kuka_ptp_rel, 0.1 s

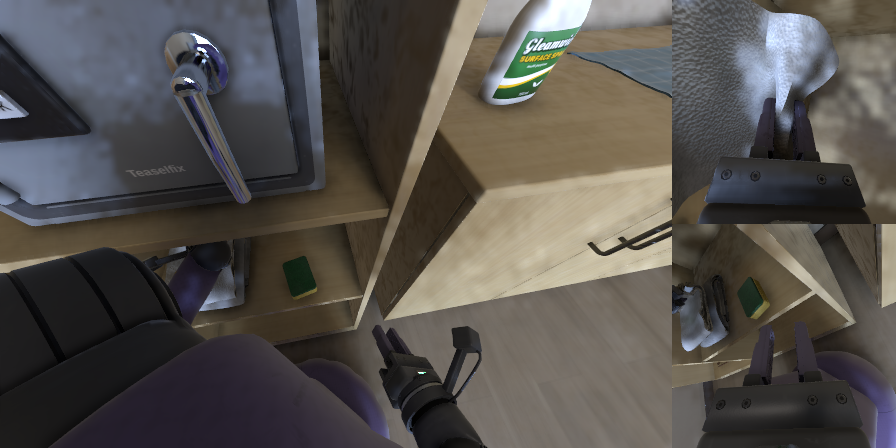R joints 19 48 -68 138 -11 -41 -107, 261 8 600, 51 67 -54, 45 -74 -50, 20. L joints -17 15 32 114 -23 -65 -42, 211 471 562, 14 81 -57, 46 46 76, 15. Torso joints 112. Head 35 55. Camera 162 42 1018, 47 33 -82, 57 -82 0

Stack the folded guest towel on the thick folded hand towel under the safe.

L: PTP_REL {A1 1.08, A2 1.72, A3 0.10, A4 -0.92, A5 3.24, A6 -2.91, A7 -2.50}
L: GRIP(9.7)
